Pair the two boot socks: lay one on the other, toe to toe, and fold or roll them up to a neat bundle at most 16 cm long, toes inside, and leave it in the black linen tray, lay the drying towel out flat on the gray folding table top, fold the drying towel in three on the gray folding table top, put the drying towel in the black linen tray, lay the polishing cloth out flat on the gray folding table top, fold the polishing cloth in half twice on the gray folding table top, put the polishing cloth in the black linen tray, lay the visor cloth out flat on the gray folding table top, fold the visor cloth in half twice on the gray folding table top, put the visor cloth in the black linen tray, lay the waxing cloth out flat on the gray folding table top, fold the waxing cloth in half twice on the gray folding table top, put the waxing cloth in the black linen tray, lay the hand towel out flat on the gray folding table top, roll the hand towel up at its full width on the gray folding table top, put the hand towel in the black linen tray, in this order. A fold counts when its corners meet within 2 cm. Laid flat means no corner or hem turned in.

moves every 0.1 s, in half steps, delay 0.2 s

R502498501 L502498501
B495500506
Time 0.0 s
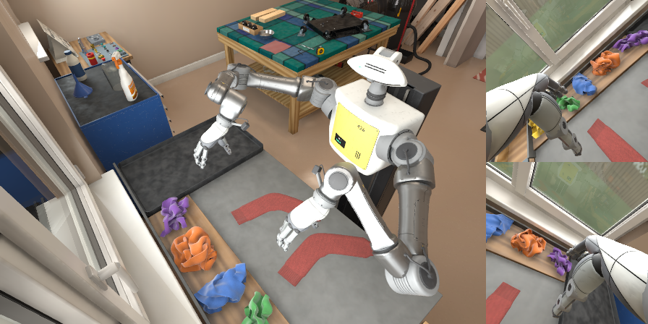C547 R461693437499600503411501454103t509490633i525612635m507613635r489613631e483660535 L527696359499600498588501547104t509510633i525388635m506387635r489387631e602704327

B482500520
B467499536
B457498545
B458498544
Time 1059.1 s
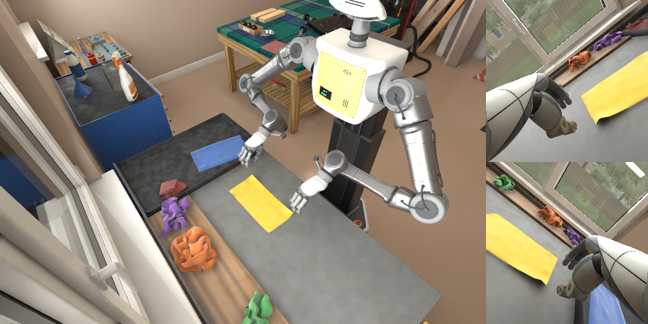C547 R492747481476596483428471436042t514521634i525580636m507580636r489580632e496704592 L540742415476595481577531556036t514476634i525423635m507423635r489423632e642708385

R503498475505470496500 L507484473503500495500
R503496475505468496500e460458487 L507482473503500495500
R504494473505468496500 L507482473502500497500
R504496473505468496500 L508484471502500497500e506466477
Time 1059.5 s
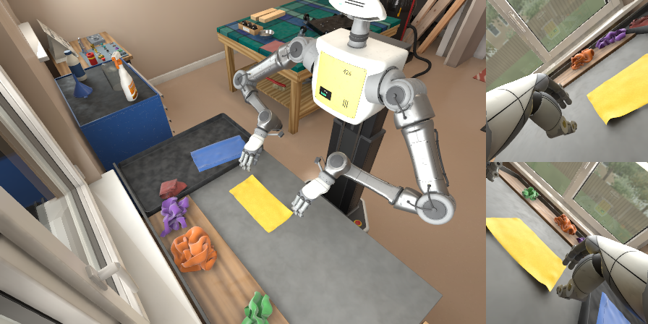C547 R493747476481597483444476421043t514521634i525581636m507581636r489581632e488698589 L541739410479596483577527557036t514476634i525423635m507423635r489423632e644703381

R504496473505470496500 L508484471502500497500
R504496473505470496500 L505482472502500497500
R505496472505470496500 L505480472503500495500
R506496470505468496500 L503482471
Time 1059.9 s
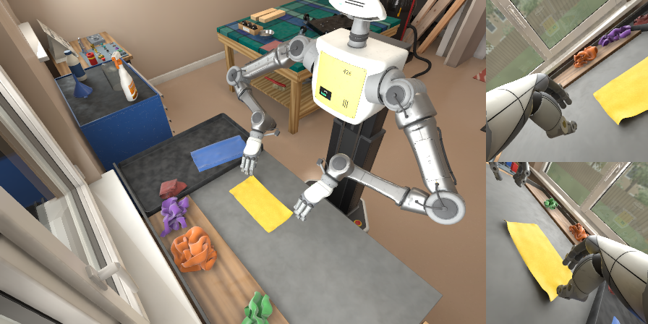C547 R494747471487598484463480409043t514521634i525581636m507581636r489581632e481690585 L543735404481597485578524558036t514476634i525423635m507423635r489423632e646696376

R506498467505468496500 L505484469501500496500
R506498467505470496500 L505484469503500495500
R506496467505470496500e461452448 L506482470503500495500
R506496467505470496500 L505482469502500497500
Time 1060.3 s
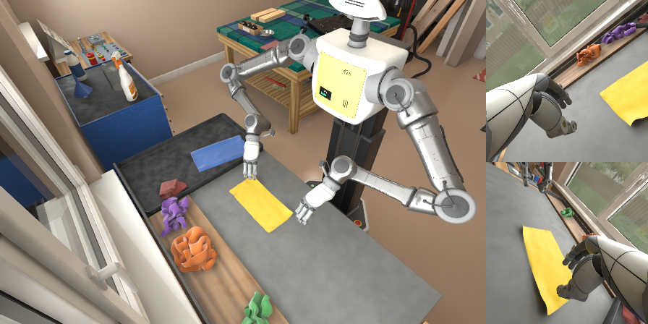C547 R495747464493599486484485402043t514521634i525581636m507581636r489581632e473682578 L543732397484598487579520558036t514476634i525423635m507423635r489423632e648689372

R506498467507470497500 L503484468502500497500e504460483
R507498469506468499500 L501482467503500495500
R508502464506468499500 L504480463503500495500
R509506462506470499500 L505482462505500493500
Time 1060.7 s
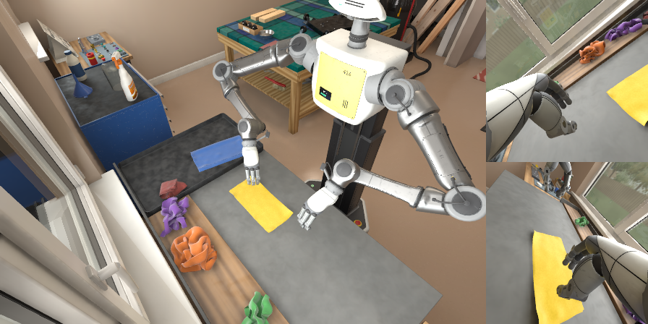C547 R497747457497599489506489401043t514521634i525581636m507581636r489581632e466673567 L544729390488599489580516558036t514476634i525423635m507423635r489423632e650681368

R509510460506470502500 L504480456505500493500
R510516458505470503500 L502476455505500493500
R510520458506470502500 L502476455503498495500
R510520461506470502500 L501478460503498495500
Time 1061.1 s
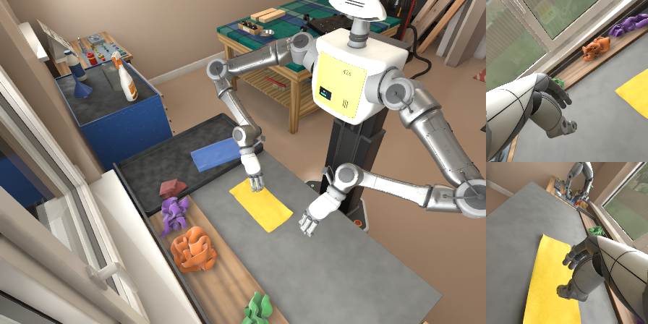C547 R498748449499600493529494404044t514521634i525581636m507581636r489581632e461662551 L545725382492599493580510559036t514476634i525423635m507423635r489423632e652672365

R509522470506470502500 L500484468505500493500
R507524480506470502500 L500488476505500493500
R502524490503478502500 L499492487503500495500
R501524496503486502500 L501494496
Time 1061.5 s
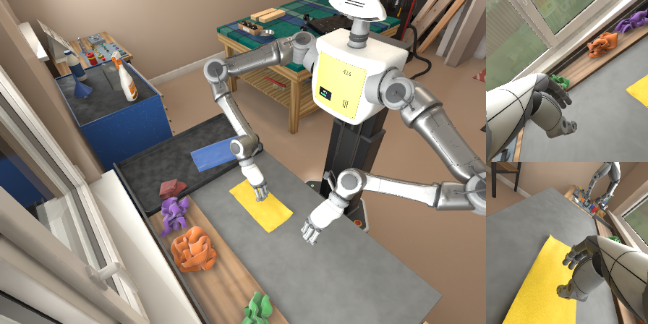C547 R500753441499600497550498413044t514521634i525581636m507581636r489581632e461651529 L545722373497600496580505559036t514476634i525423635m507423635r489423632e653663363

R502528501502492501500
R500528503
R502526504
R500520503
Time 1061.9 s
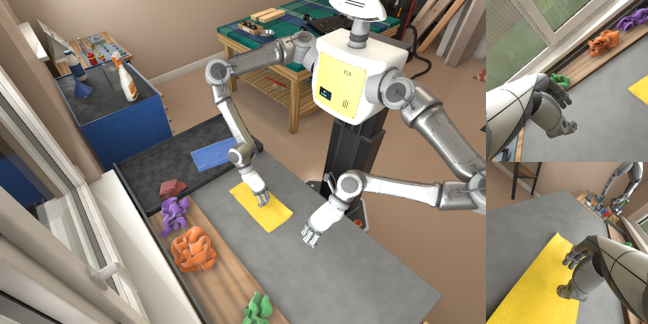C547 R500759439498600499560501420044t514521634i525581636m507581636r489581632e464646516 L545721371499600498580502559036t514476634i525423635m507423635r489423632e652661362

R502510501
hold
hold
hold
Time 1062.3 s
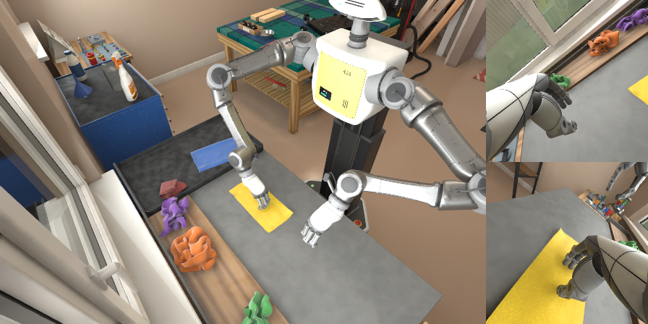C547 R500764439498600499560501420044t514521634i525581636m507581636r489581632e465650515 L545721371499600498580502559036t514476634i525423635m507423635r489423632e652661362

hold
hold
R501498506 L501496506
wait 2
R502498504
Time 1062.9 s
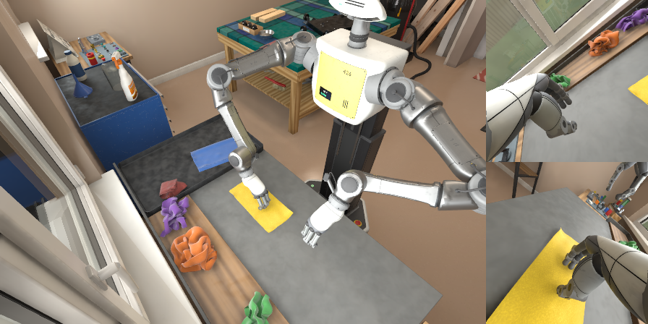C547 R500764439498600499560501420044t514521634i525581636m507581636r489581632e464650516 L545721371499600498580502559036t514476634i525423635m507423635r489423632e652661362

hold
hold
R500500503
R500502503
R500506503
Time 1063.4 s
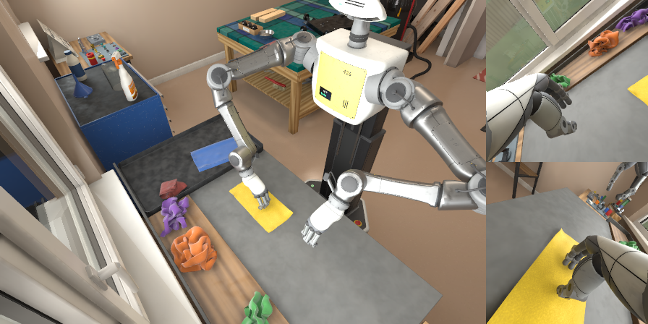C547 R500764440498600499560501420044t514521634i525581636m507581636r489581632e464650516 L545721371499600498580502559036t514476634i525423635m507423635r489423632e652661362

R502506501
R500506503
hold
Rt500501500
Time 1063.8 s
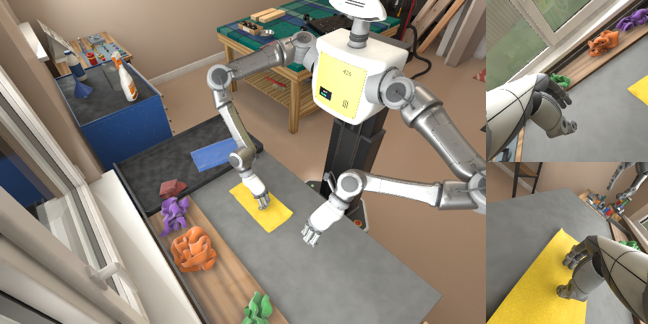C547 R500764439498600499560500420043t514520634i525580635m507580635r489581632e465651516 L545720371499600498580502559036t514476634i525423635m507423635r489423632e652661362

Rm500501500
Ri500501500
hold
Rt500501500
hold
Rt500502500i500499500r500498500
Rt501505500i500496500m500496500r500495500
Ri500495500r500494500
Rt501505500m500496500r500494500
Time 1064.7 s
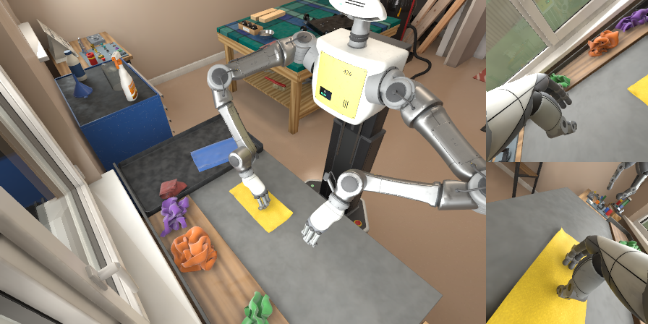C547 R500764440498600499560500420043t514521634i525580635m507580635r489581632e465651516 L545720371499600498580502559036t514476634i525423635m507423635r489423632e652661362

R502504504t501505500i500495500m500496500r500494500
Rt501505500i500495500m500496500r500494500
Rt501505500i500495500m500496500r500494500
Rt501505500i500495500m500495500r500494500
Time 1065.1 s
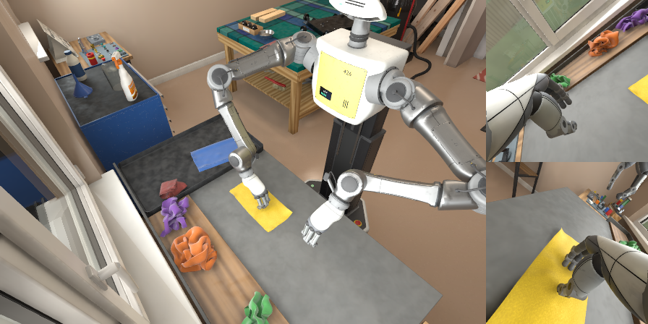C547 R500764439498600499560501420036t514524634i525576635m507576635r489573632e465651516 L545721371499600498580502559036t514476634i525423635m507423635r489423632e652661362

Rt501506500i500494500m500496500r500494500
Rt501506500i500494500m500495500r500494500
Rt501507500i500494500m500495501r500494500
Rt501507499i500493499m500495500r500494500
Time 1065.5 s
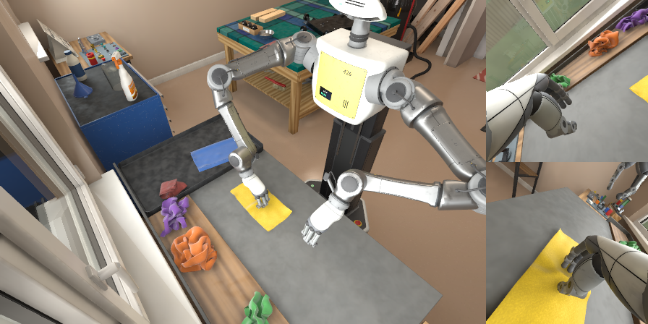C547 R500764439498600499560501420027t515527635i525572636m507570635r489565632e465651516 L545720371499600498580502559036t514476634i525423635m507423635r489423632e652661362

Rt501507499i500493499m500495500r500494500
Rt501507500i499493500m500494500r500494499
Rt501506500i499495500m500495500r500494499
Rt501506500i500494500m500494500r500495500
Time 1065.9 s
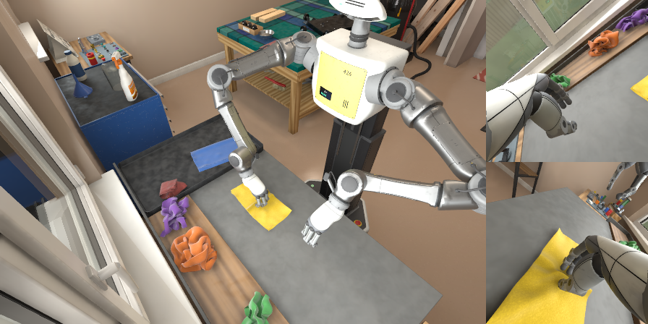C547 R500764439498600499560501420016t516533635i525565636m507564635r489558632e465651516 L545720371499600498580502559036t514476634i525423635m507423635r489423632e652661362

Rt501507499i500492499m500494499
Rt501507499m500494499
Rt501507500i499492499m500495500
Rt501506500i499499499m500495500
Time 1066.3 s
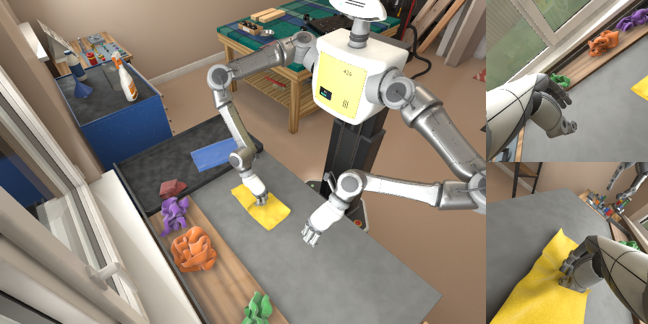C547 R500764439498600499560500420004t516538635i525560636m507557635r489552632e465651516 L545721371499600498580502559036t514476634i525423635m507423635r489423632e652661362

Rt501507500
Rt501507498i499495499m499497499
Rt501511496i499491498m499495498
Rt502514495i499490497m499494497
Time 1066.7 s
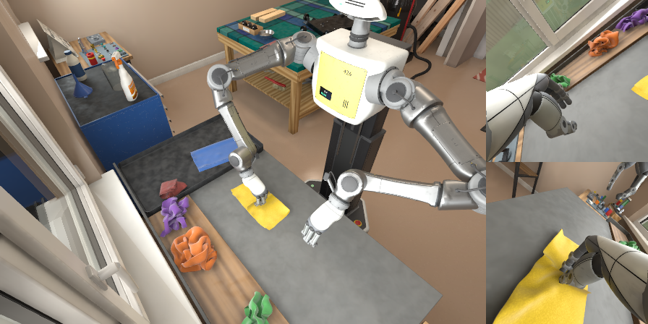C547 R500764439498600499560500420000t517541636i525557636m507555636r489551632e465651516 L545720371499600498580502559036t514476634i525423635m507423635r489423632e652661362

Rt502518494i498489496m500493497
Rt503525490i496486494m499492496
Rt503526490
Rt503526490
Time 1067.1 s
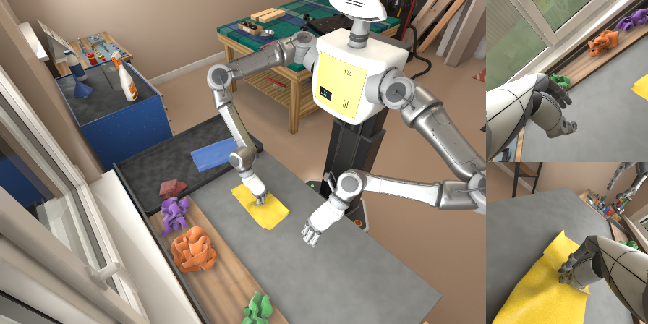C547 R500764439498600499560501420000t517541635i526554636m507554636r489551632e465651516 L545721371499600498580502559036t514476634i525423635m507423635r489423632e652661362

Rt503525490m500492496
Rt503525490
Rt503525490 L500498503
Rt503525490
R500498503t503525490
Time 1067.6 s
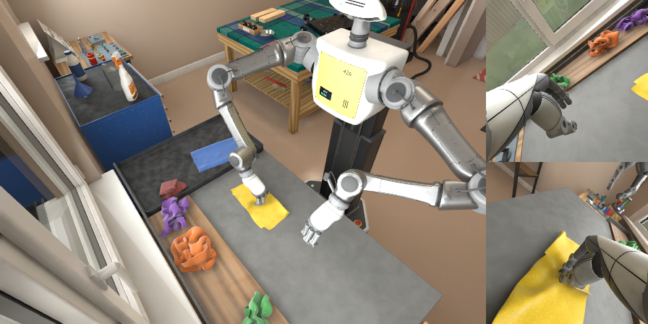C547 R500764439497600499560501420000t517542635i524555636m506553636r489551632e465651516 L545720371499600498580502559036t514476634i525423635m507423635r489423632e652661362

Rt503525490
Rt503525490
Rt503525490
Rt503525490
Rt503525490
